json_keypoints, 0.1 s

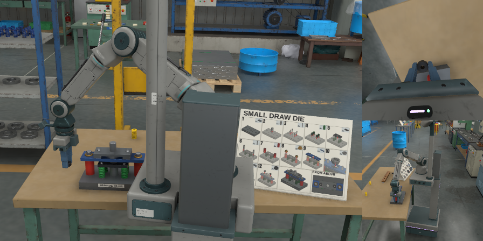R 222 550 83, 0 0 -100, 100 1 0, 28. Base. Camera -1068 -55 809, 92 13 -37, 15 -99 3
{"arm": {"points": [221.3, 549.8, 203.2, 197.5, 549.5, 83.2, 245.7, 549.8, 83.3]}, "base": [0.0, 0.0, 0.000]}

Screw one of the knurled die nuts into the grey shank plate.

{"arm": {"points": [225.6, 529.2, 247.0, 207.4, 524.3, 127.0, 244.4, 534.1, 127.1]}, "base": [0.2, 0.1, 0.000]}
